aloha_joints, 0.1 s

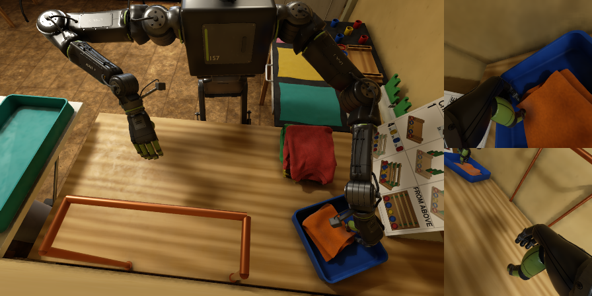R joints 53 92 -71 143 47 -44 53, 346 -258 153, 6 11 -99, 96 28 9, 50, tips 15 14 124, 21 79 125, 4 80 125, -13 80 121, -27 82 110. L joints 70 37 -86 52 48 -59 59, 644 395 27, -11 8 -99, -84 -54 5, 8, tips 15 -30 123, 16 -63 124, 6 -44 72, -10 -40 64, -21 -39 57. Torso joints 442. Base. Camera 759 -53 812, -52 3 -86, 5 100 0
[1.225, 0.640, -1.498, 0.899, 0.838, -1.025, 1.038, 0.09, 0.015, -0.030, 0.123, 0.016, -0.063, 0.124, 0.006, -0.044, 0.072, -0.010, -0.040, 0.064, -0.021, -0.039, 0.057, 0.926, 1.612, -1.241, 2.500, 0.823, -0.766, 0.916, 0.52, 0.015, 0.014, 0.124, 0.021, 0.079, 0.125, 0.004, 0.080, 0.125, -0.013, 0.080, 0.121, -0.027, 0.082, 0.110, 0.442, 0.000, 0.000, 0.000]

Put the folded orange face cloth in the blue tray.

[1.225, 0.641, -1.498, 0.903, 0.836, -1.026, 1.041, 0.04, 0.015, -0.034, 0.122, 0.017, -0.061, 0.124, 0.006, -0.044, 0.069, -0.010, -0.040, 0.061, -0.021, -0.039, 0.055, 0.927, 1.611, -1.240, 2.499, 0.824, -0.767, 0.916, 0.52, 0.015, 0.014, 0.124, 0.021, 0.079, 0.125, 0.004, 0.080, 0.125, -0.013, 0.080, 0.121, -0.027, 0.082, 0.109, 0.442, 0.000, 0.000, 0.000]
